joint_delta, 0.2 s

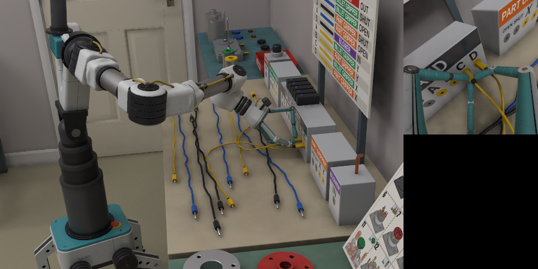R joints 76 84 -76 113 -152 69 48, 614 -572 38, 64 -54 -55, -72 -15 -68, 13, tips 0 -10 166, 13 7 166, -12 7 166. Torso joints 251. Base. Camera -250 -1906 877, 33 83 -45, 91 -40 -6

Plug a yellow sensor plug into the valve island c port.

R500497501494501498497487t500504498i494497498m505497497 B500500500
